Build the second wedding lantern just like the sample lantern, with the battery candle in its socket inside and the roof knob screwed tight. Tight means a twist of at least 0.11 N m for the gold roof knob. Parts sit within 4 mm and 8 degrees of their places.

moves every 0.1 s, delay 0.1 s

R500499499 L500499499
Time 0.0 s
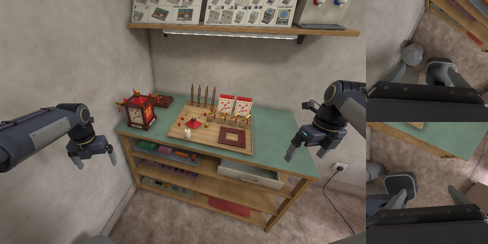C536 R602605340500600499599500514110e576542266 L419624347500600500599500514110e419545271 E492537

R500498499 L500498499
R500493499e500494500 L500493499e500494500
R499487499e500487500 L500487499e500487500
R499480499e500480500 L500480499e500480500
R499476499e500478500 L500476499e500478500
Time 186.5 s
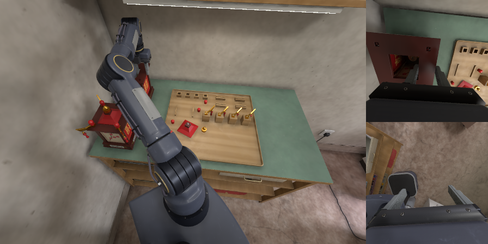C555 R637599176499600499547500412110e559536175 L445638427501600499599499489042e450578350 E562555

L500503498495500501500
L500503498
L500505498
L500504498
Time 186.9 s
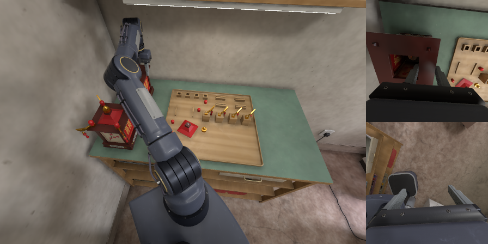C555 R637599176499600499547500412110e559536175 L445639427500600493599499488042e452581353 E562555

L499504499
L499503499
L500502499
hold
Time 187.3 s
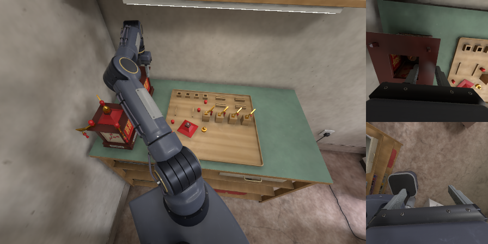C555 R637599176499600499547500412110e559536175 L445642427500600493599499488042e452582353 E562555

hold
hold
L500499499500500500514
hold
hold
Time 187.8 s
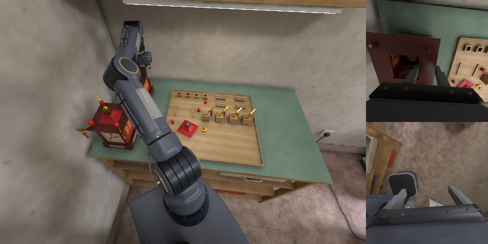C555 R637599176499600499547500412110e559536175 L445642427500600493599499488042e452582353 E562555

hold
hold
hold
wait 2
L500484499
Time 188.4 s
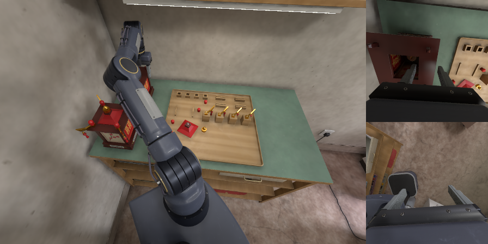C555 R637599176499600499547500412110e559536175 L445642427500600493599499488056e452582353 E562555

L502471498501501500500e504493498
L513472491504503499500e495478483
L526481483507506499500e488465468
L536489476510509498500e489458459
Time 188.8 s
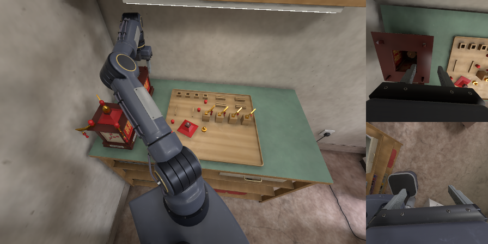C555 R637599176499600499547500412110e559536175 L450633424500600498599499484056e450574347 E562555

L545496471511512497500e493459457
L549503469510514496500
L550506470510516495466
L550509471510517495500
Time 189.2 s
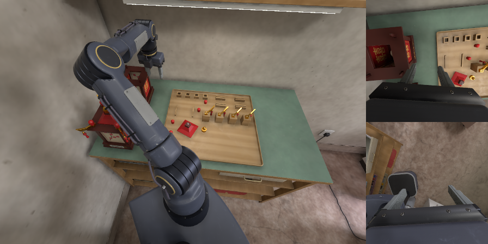C554 R637599176499600499547500412110e559536176 L466633414504599510595499468056e449561334 E562555

L550510471510517494500e520469474
L551512472509516494500e543461477
L549513473509515495500e554462482
L548513473508514496500e547473486
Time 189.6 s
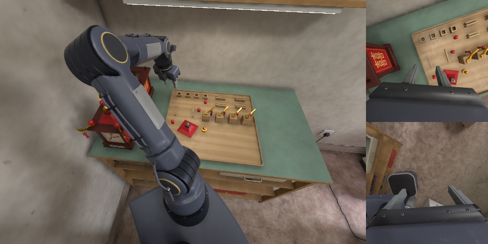C554 R637599176499600499547500412110e559536176 L487638403515597521585499447038e458548323 E562555

L548513472506513495500e536482489
L550515471505513495500e528489493
L550516471505512495500e519494497
L549518474504512496500e505501506
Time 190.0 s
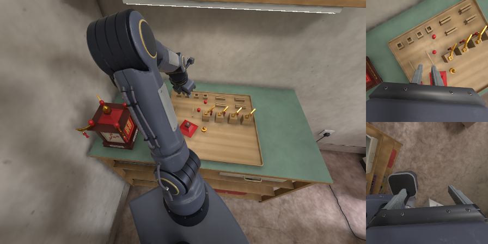C554 R637599176499600499547500412110e559536176 L510645390526593526572499431022e476539318 E562555

L547520479504512496500e492508517
L542522487503510496500e488515527
L535523494502507497500
L526520500
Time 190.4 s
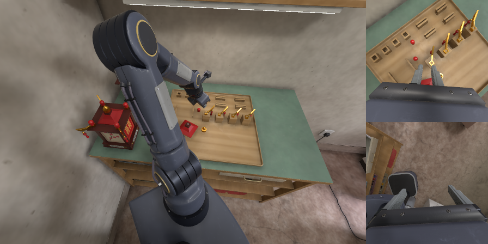C554 R637599176499600500547500412110e559536176 L527654384534590526562500421022e473543328 E562555

L517515502
L509508503
L503503501
hold
